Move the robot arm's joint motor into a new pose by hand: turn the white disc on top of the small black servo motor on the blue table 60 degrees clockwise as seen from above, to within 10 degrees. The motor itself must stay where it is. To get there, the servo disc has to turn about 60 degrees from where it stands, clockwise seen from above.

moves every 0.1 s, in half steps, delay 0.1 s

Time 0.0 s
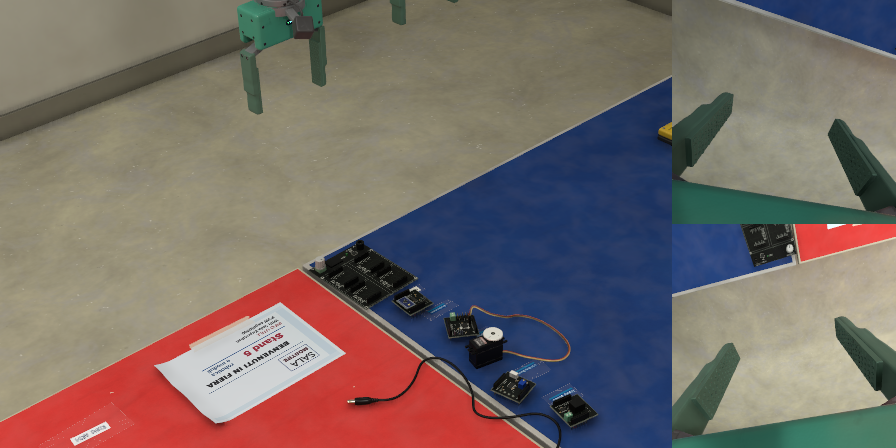C535 R477686601500600500423500436104e433659677 L529681658500600499424500435104e521653746

hold
B500498503
B498494512
B496489524
B495483536
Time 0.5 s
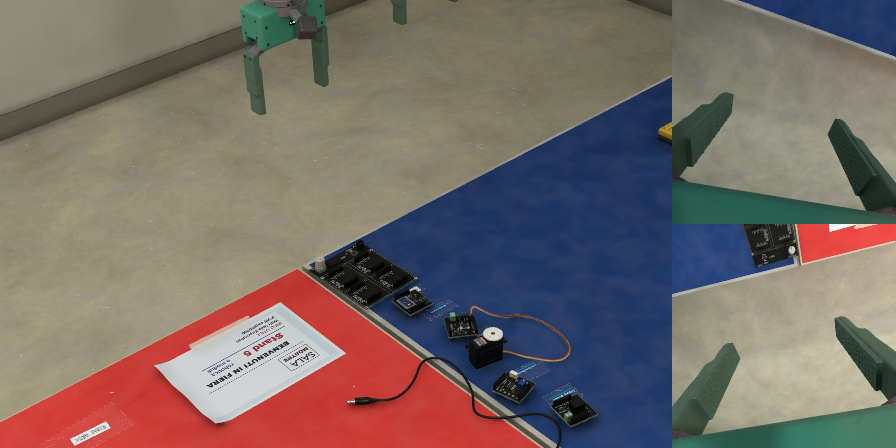C535 R479686600500600500426500433104e432659674 L529681659500600499426500433104e518653746

B494477546
B493471556
B492467564
B491464571
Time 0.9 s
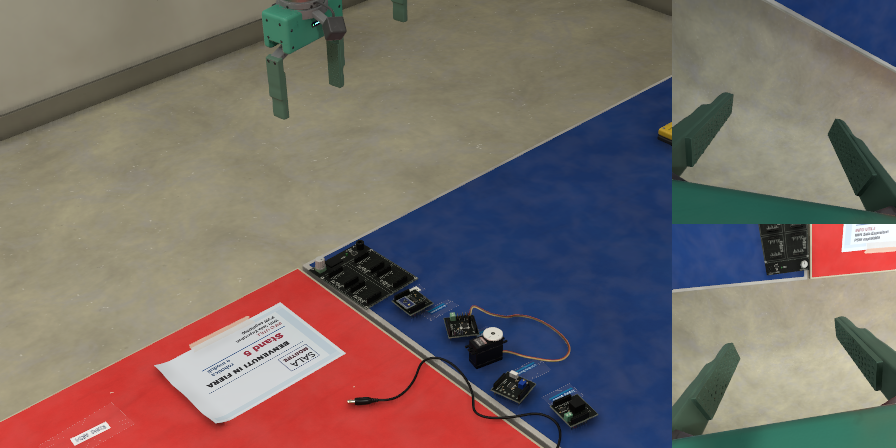C535 R487686597500600500437500422104e430659663 L528681663500600499437500422104e503653747

B491463575
B491461579
B491460580
B490460580
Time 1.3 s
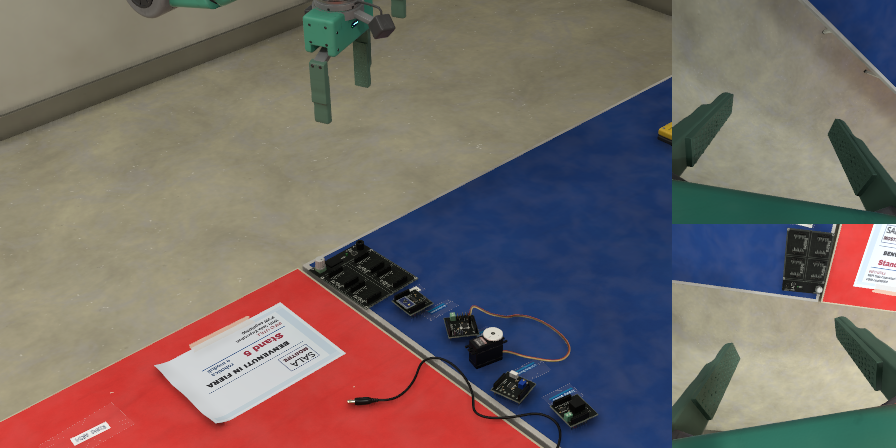C535 R500686594500600500457500410104e429658645 L525681668500600499457500410104e481653745

B491462577
B491464572
B492467566
B493471559
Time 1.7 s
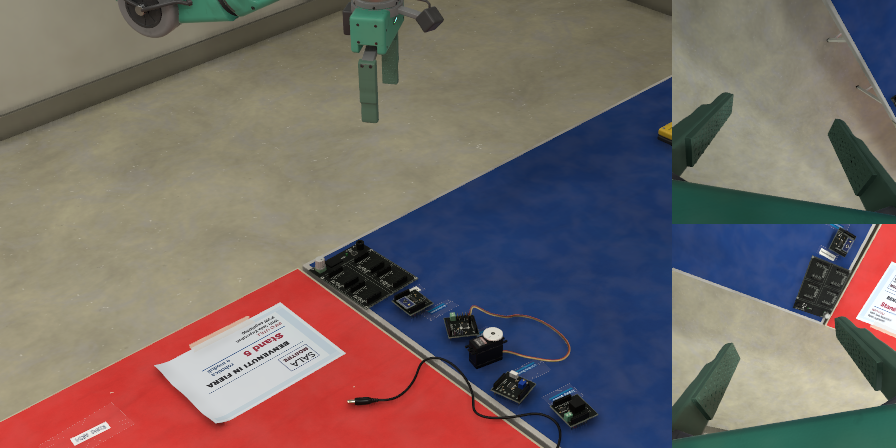C535 R512686595500600500477500403104e432658630 L521681672501600499477500403104e462653738

B494475550
B495480540
B496486528
B497492516
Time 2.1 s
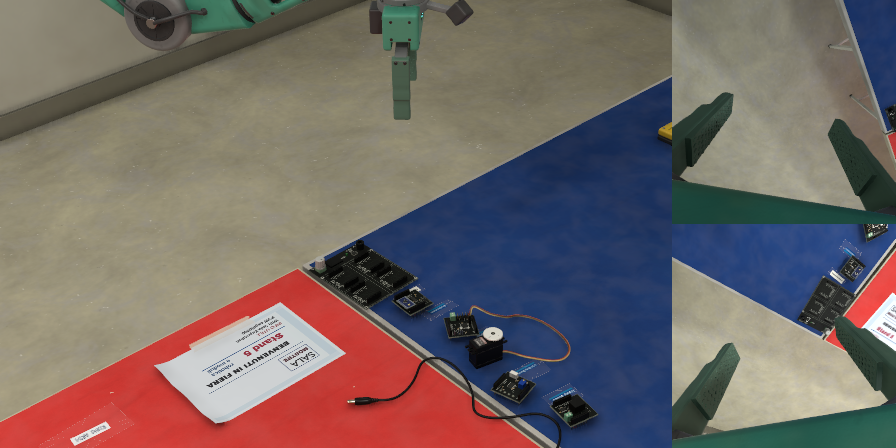C535 R519686596500600500489500401104e436659621 L518681674501600499489500401104e452653732

hold
hold
hold
hold
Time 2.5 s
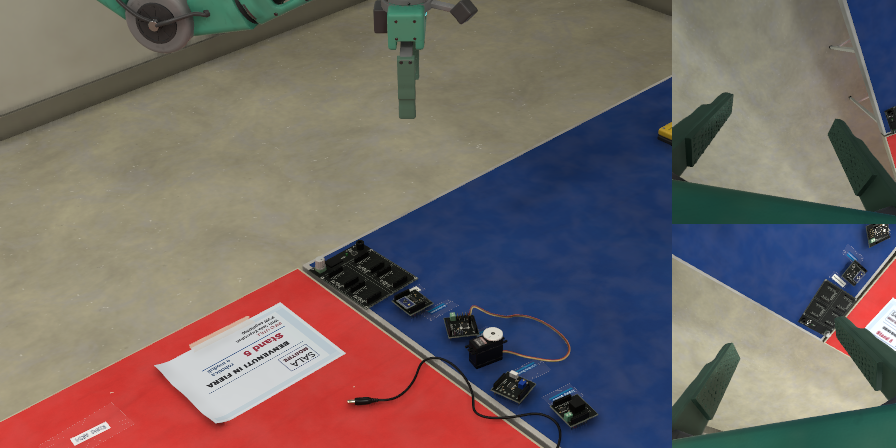C535 R520686596500600500490500401104e436659620 L518681674501600500490500400104e451653731

hold
R500502500 L500502500
R500512500e500512500 L500512500e500512500
R500528500e500528500 L500528500e500528500
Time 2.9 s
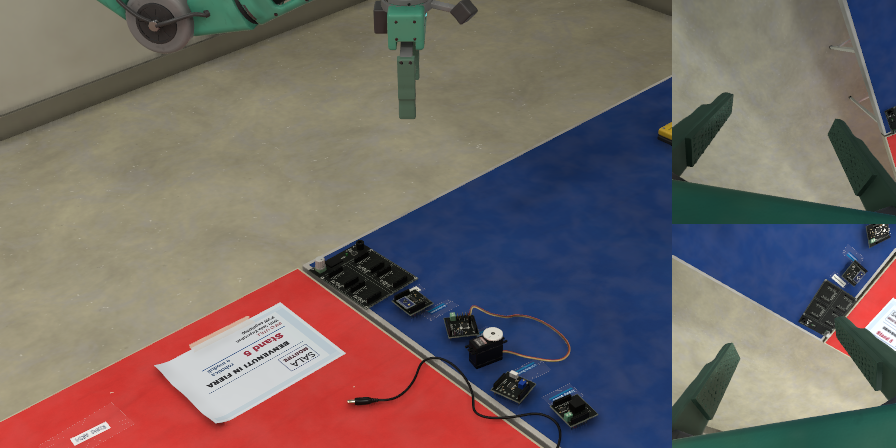C535 R520687596501600500490500401104e436659620 L518682674501600500490500400104e451654731

R500546500e500544500 L500546500e500544500
R500556500e500554500 L500554500e499552501
R500556500e500554500 L500556500e499554501
R500548500e500548500 L500548500e500548500
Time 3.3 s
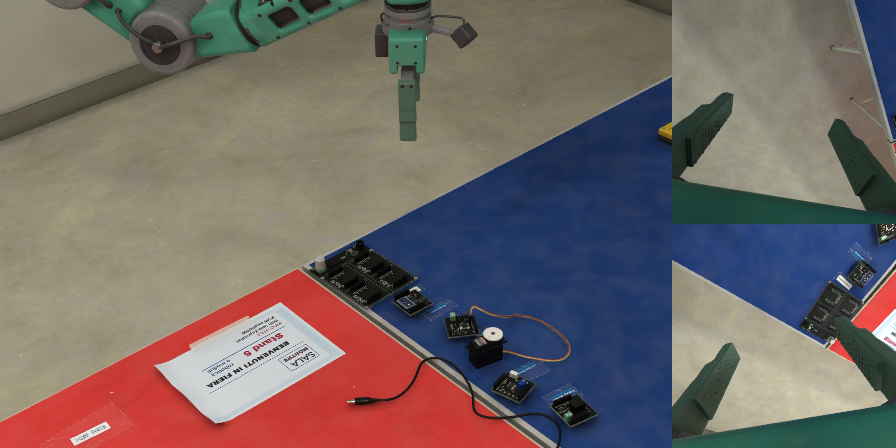C535 R520696596500600500490500400104e436667620 L518691674501600500490500400104e451661731

R500546500e500546500 L500546500e500546500
R500544500e500544500 L500544500e500544500
R500540500e500542500 L500542500e500542500
R500530500e503534500 L500530500e503534500
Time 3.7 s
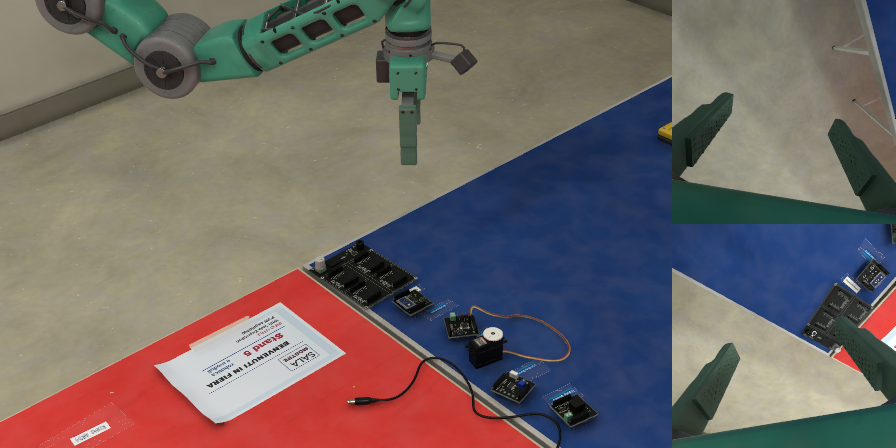C535 R520706596501600500490500400104e436677620 L518701674501600500490500400104e451671731

R500514500e503518500 Le503518500
Re500504500
hold
hold
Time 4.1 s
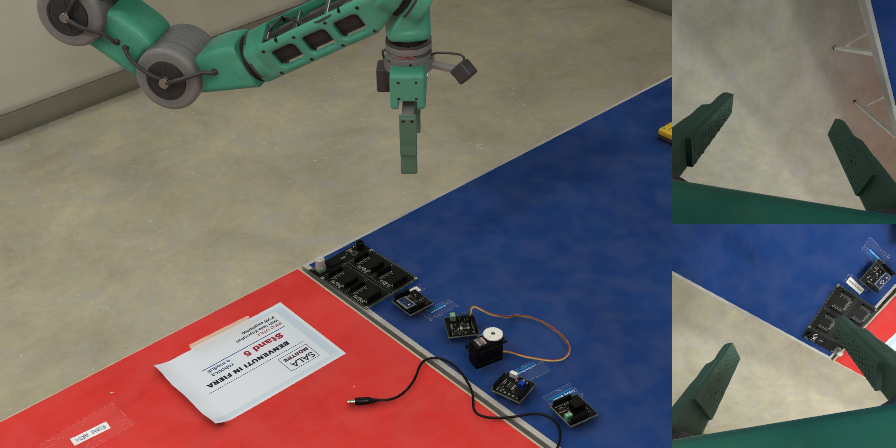C535 R520708596501600500490500400104e436681620 L518703674501600500490500400104e451675731

hold
R501502493500500500493
R503502486500500500486
R507502473
R510500462500500500479
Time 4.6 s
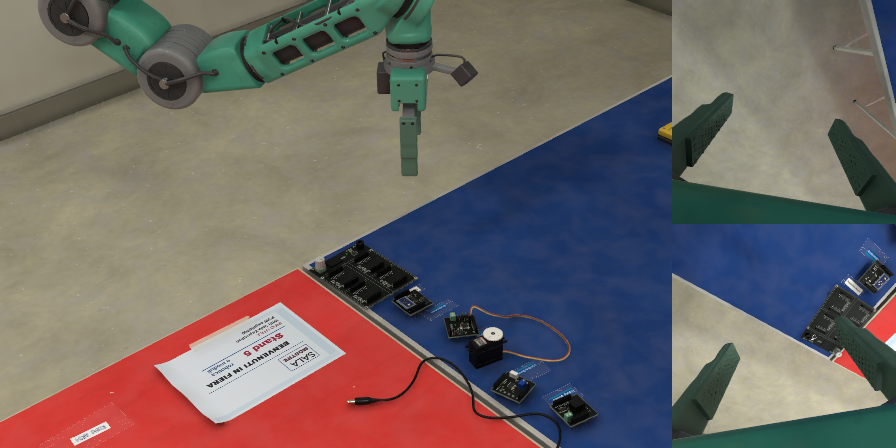C535 R520709594500600500490500401104e437681620 L518703674501600500490500400104e451675731

R514502449
R517504441500498500481
R519508431e534496477
R521510422499500499491e535492473
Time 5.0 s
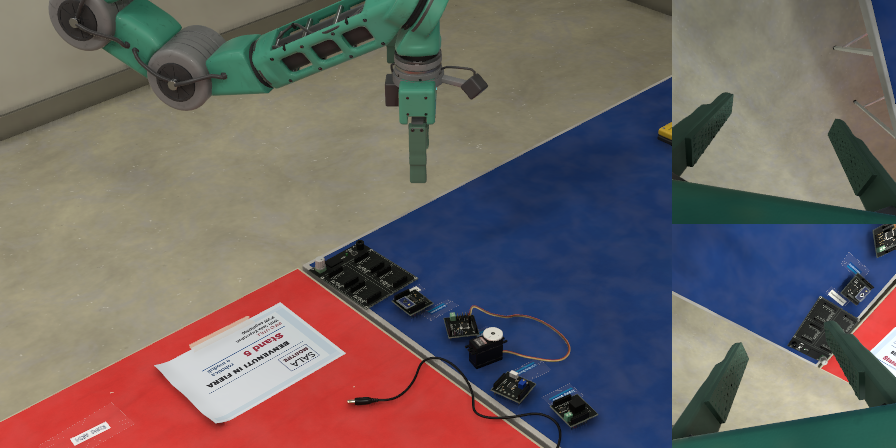C535 R523709585500600501491501400077e441681617 L518703674501600500490500400104e451675731

R521512417499500499500e537492469
R521514411499498499490e538488465
R524516411e540488460
R524520411499500499491e543492458
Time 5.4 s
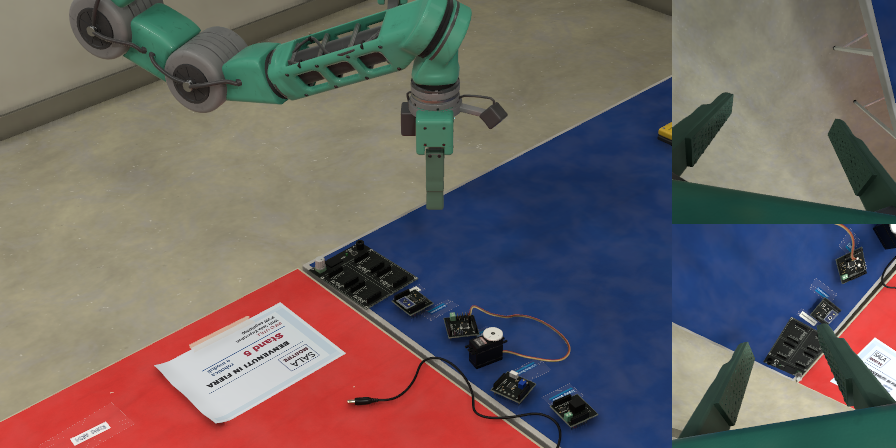C535 R528712566500600501492501400061e451678609 L518703674501600500490500400104e451675731

R526522410e543494455
R524522411499498499491
R524528414
R521532419497498500494
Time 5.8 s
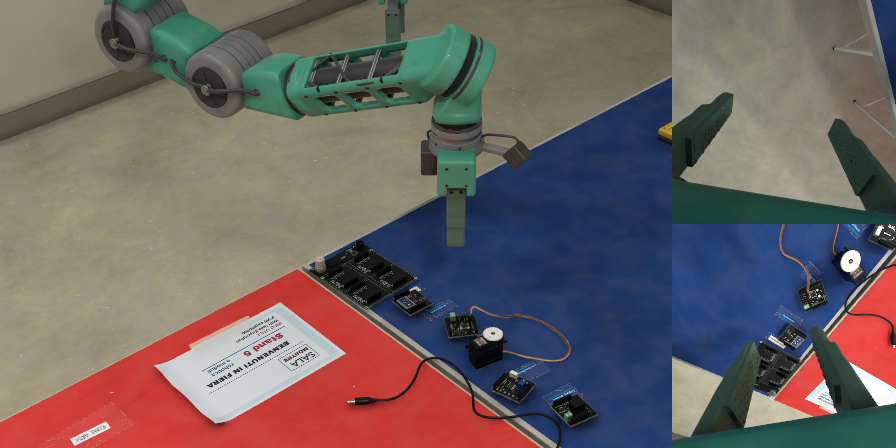C535 R533716550500600501492501400050e458677602 L518703674501600500490500400104e451675731

R521532428
R521526436499500499500
R517524446
R514522455
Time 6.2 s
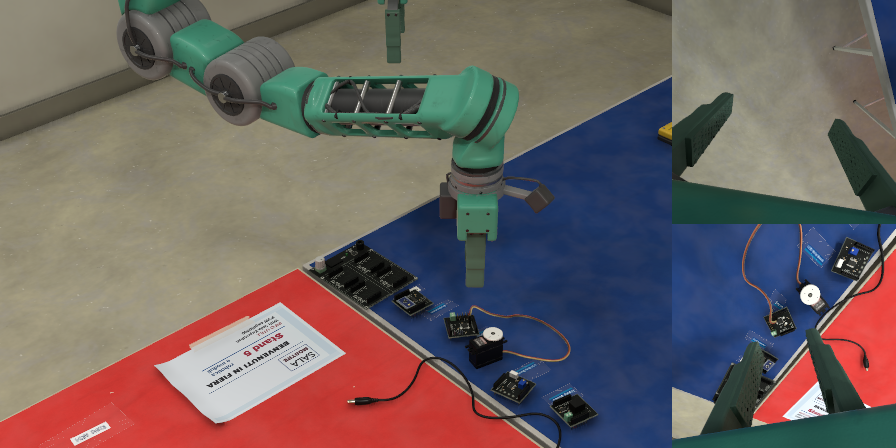C535 R538723533500600501493501400044e467675591 L518703674501600500490500400104e451675731

R509518469
R507512482
hold
R501502499
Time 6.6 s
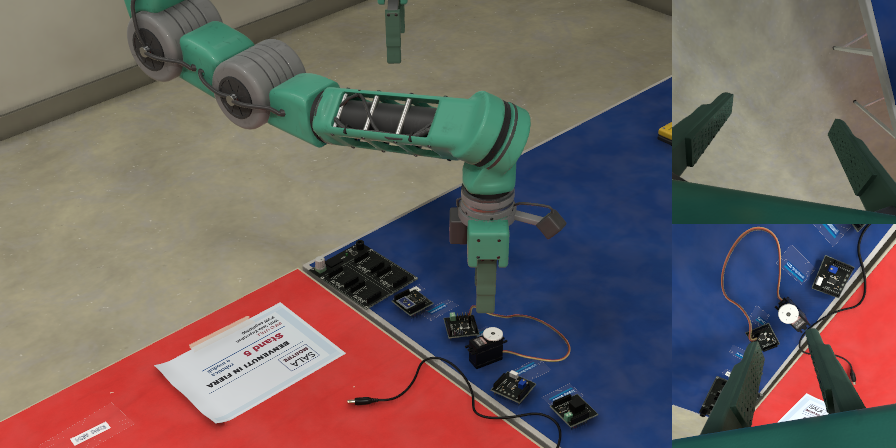C535 R540726527500600500493500400044e469674589 L518703674501600500490500400104e451675731

hold
hold
R501506499500500500488
R503512497
R504518496
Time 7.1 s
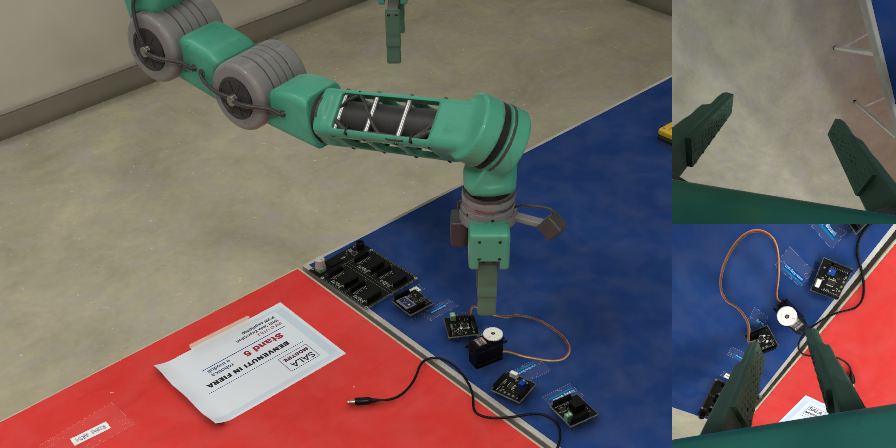C535 R540727527500600500493500400044e469674588 L518703674501600500490500400104e451675731

R506522494
R506528494
R507530496
R506530497
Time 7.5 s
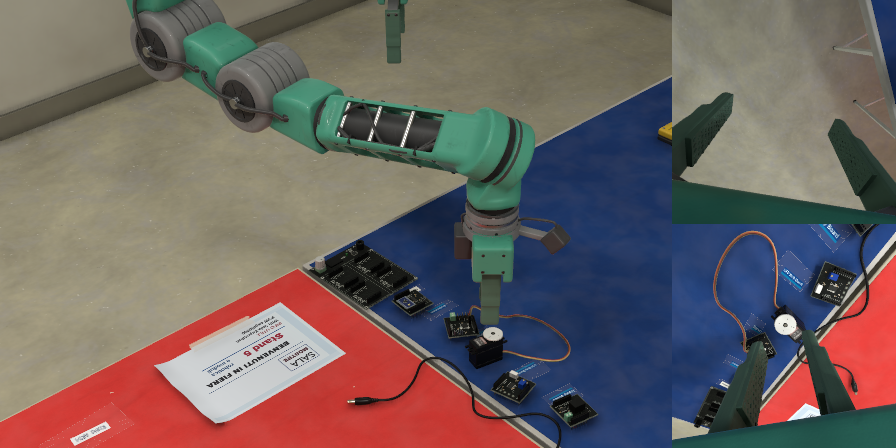C535 R541731526500600500493500400033e470675588 L518703674501600500490500400104e451675731

R504528499
R501522499
R501514499
hold
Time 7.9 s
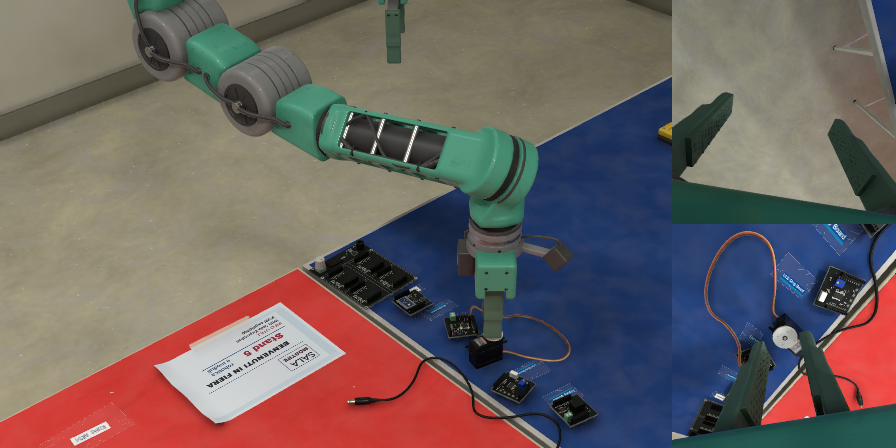C535 R542736526500600500493500400032e470676587 L518703674501600500490500400104e451675731

hold
R500500500
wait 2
R501504499
R501510499
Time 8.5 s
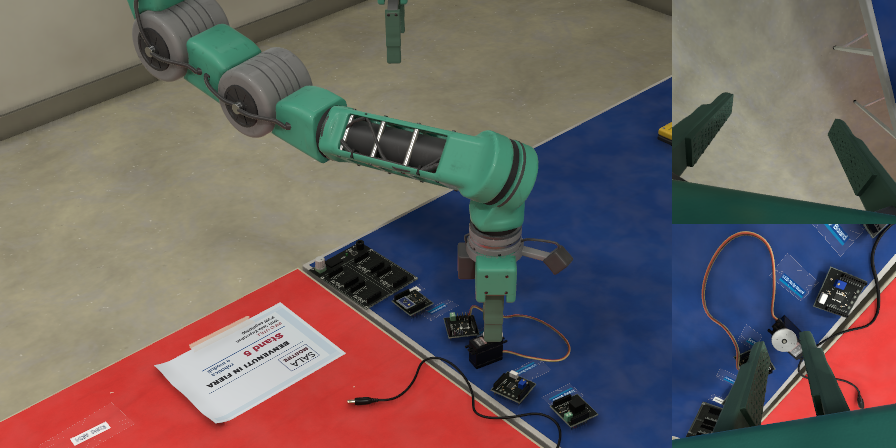C535 R542737526500600500493500400032e470677587 L518703674501600500490500400104e451675731

R501512499
R499510499
R499508499
R500506500
